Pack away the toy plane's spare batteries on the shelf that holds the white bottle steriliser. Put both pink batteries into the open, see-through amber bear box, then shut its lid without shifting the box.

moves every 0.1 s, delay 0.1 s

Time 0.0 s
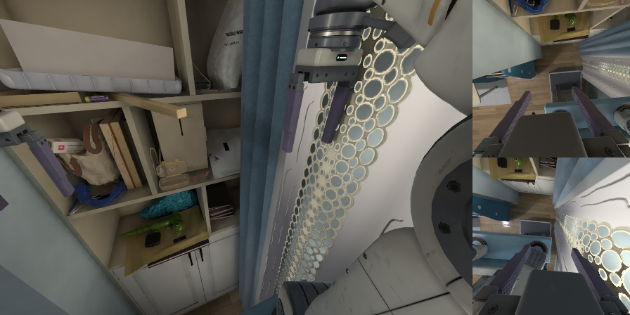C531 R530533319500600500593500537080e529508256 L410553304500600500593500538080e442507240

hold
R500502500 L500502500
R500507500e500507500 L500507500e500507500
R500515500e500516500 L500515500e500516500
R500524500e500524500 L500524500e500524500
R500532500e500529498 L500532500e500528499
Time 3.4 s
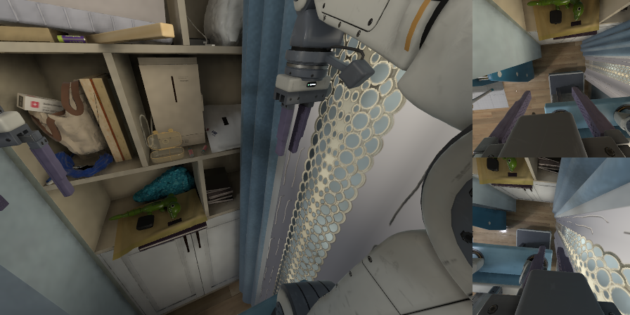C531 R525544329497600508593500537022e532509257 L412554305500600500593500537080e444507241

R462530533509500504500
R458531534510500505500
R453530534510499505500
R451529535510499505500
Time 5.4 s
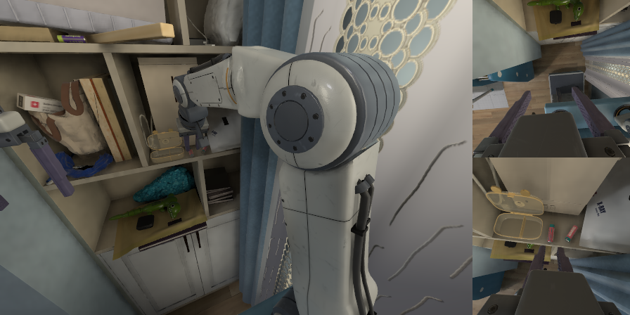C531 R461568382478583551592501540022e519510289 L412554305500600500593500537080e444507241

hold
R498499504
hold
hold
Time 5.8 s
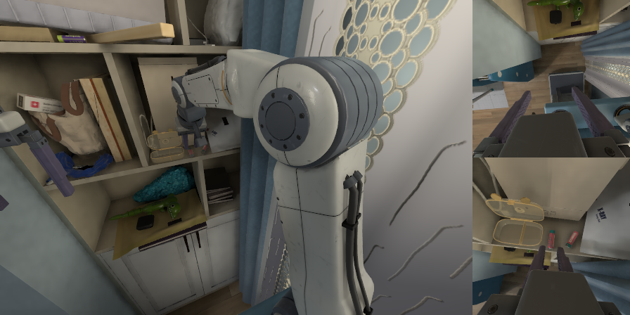C531 R459568384477582552592500540022e517511292 L412554305500600500593500537080e444507241

hold
R499500502500500500497
R498500504
R497502507500501500500
R496503510
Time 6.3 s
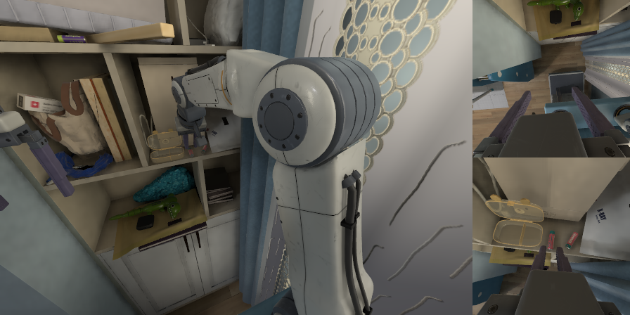C531 R459568385477582552592500540019e517511292 L412554305500600500593500537080e444507241

R495504512501502500500
R494505514
R494507513501502500500
R494508512
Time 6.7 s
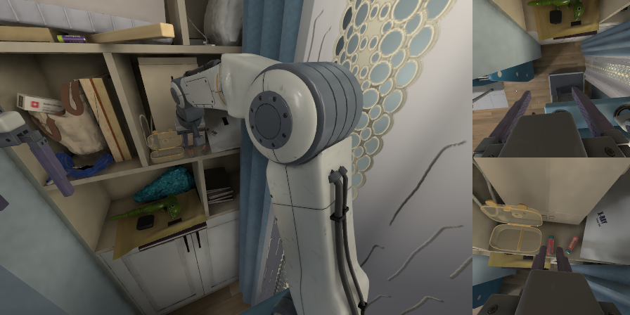C531 R458569388478582553592500538019e515512295 L412554305500600500593500537080e444507241

R496507509
R498506506500501500500
hold
hold
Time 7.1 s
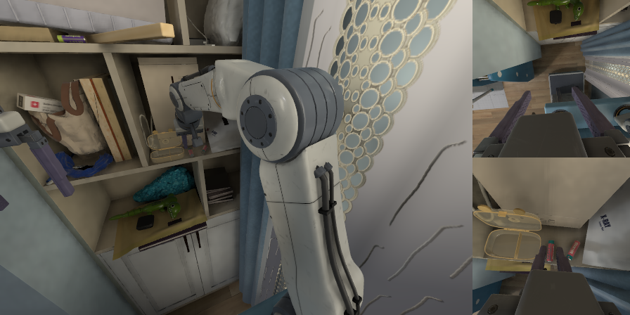C531 R456571391479582554593500537019e513513298 L412554305500600500593500537080e444507241

R500501501
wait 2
R500501500
R500502500
R500504500
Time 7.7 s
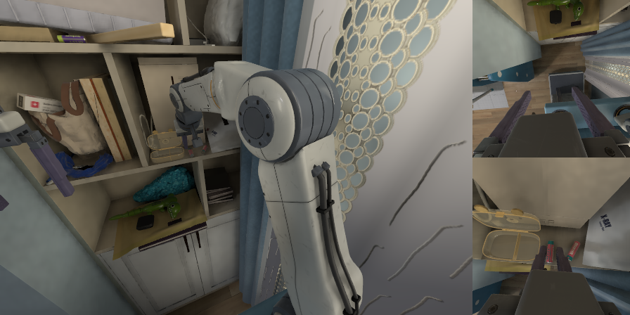C531 R456572392479582554593500537019e513513298 L412554305500600500593500537080e444507241

R500506500
R499507501
R499507501
R499507501
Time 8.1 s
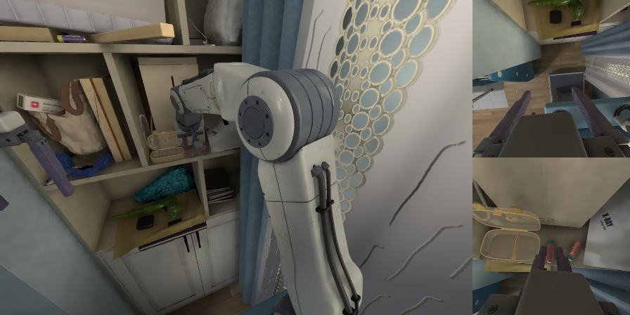C531 R456573392479582554593500537019e513513298 L412554305500600500593500537080e444507241

R500507501
R500508501
R499508502
R499508501
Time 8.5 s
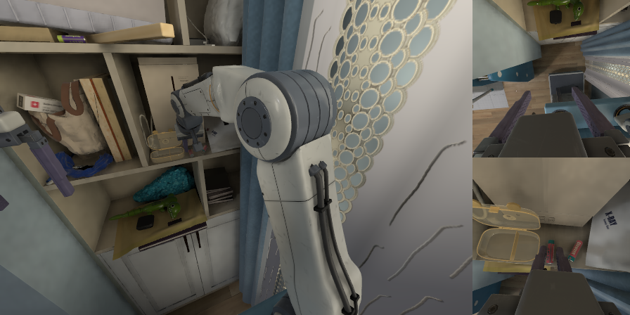C531 R456576392479582554593500537019e512514299 L412554305500600500593500537080e444507241

R499507501
R499505501
R499503501
hold
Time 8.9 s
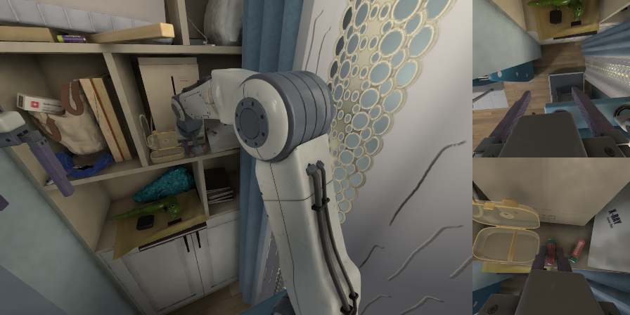C531 R456578393479582554593500537019e512514300 L412554305500600500593500537080e444507241

hold
hold
R500500500500500500495
hold
